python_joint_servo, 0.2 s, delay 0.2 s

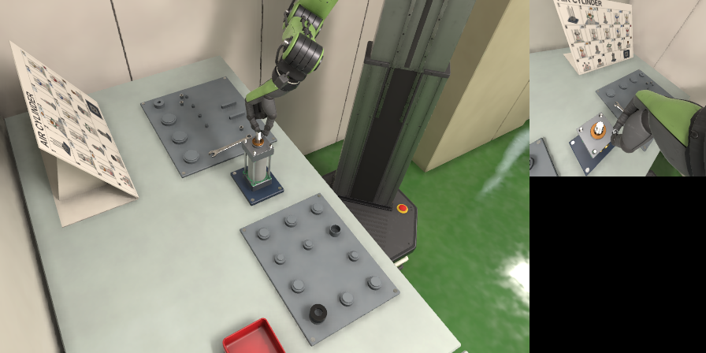R joints -2 26 117 -113 116, 398 -344 160, 30 15 -94, -30 -92 -24, 0, tips 14 37 123, 16 58 125, 7 44 65, -10 42 58. Torso joints 901. Base. Camera 1123 -170 881, -62 -14 -77, -26 97 3
arm.servo_j([-0.031, 0.451, 2.050, -1.966, 2.020])
arm.gripper.move(0.000)
arm.move_thumb(0.014, 0.037, 0.123)
arm.move_index(0.016, 0.058, 0.125)
arm.move_middle(0.007, 0.044, 0.065)
arm.move_ring(-0.010, 0.042, 0.058)
torso.move(0.901)
base.move(0.000, 0.000, 0.000)

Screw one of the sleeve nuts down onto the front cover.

arm.servo_j([-0.032, 0.450, 2.049, -1.964, 2.018])
arm.gripper.move(0.006)
arm.move_thumb(0.015, 0.031, 0.124)
arm.move_index(0.016, 0.062, 0.125)
arm.move_middle(0.006, 0.043, 0.072)
arm.move_ring(-0.010, 0.041, 0.063)
